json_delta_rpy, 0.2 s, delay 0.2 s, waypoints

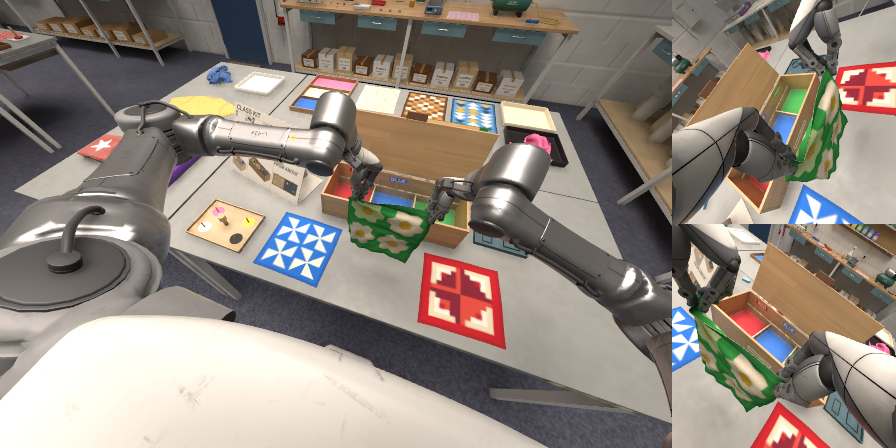R 538 -84 283, -18 9 -98, 96 25 -16, 0, tips 17 43 135, 27 53 135, 7 51 136, -12 51 131. L 542 111 294, -14 11 -98, -78 59 18, 0, tips 17 -42 135, 25 -55 136, 6 -55 136, -11 -51 132. Base. Head 20 54. Camera 125 26 742, 54 20 -82, 34 -94 0

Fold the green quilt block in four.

{"right": {"position": {"x": 4.4, "y": -2.0, "z": 5.0}, "rotation": {"roll": -2.8, "pitch": 0.2, "yaw": 0.7}, "thumb": {"thumb_x": 2.0, "thumb_y": 18.0, "thumb_z": -6.8}, "index": {"index_x": -4.3, "index_y": -10.4, "index_z": -4.3}, "middle": {"middle_x": -0.8, "middle_y": -5.5, "middle_z": -3.0}}, "left": {"position": {"x": -0.4, "y": 3.0, "z": -5.4}, "rotation": {"roll": -0.3, "pitch": 0.0, "yaw": 1.8}, "thumb": {"thumb_x": 2.8, "thumb_y": -21.8, "thumb_z": -7.9}, "index": {"index_x": -3.4, "index_y": 12.8, "index_z": -4.9}, "middle": {"middle_x": -0.2, "middle_y": 6.4, "middle_z": -3.2}}, "base": {"forward": -0.6, "left": 0.4, "turn_left": 0.0}, "head": {"pan": -0.1, "tilt": -0.2}}
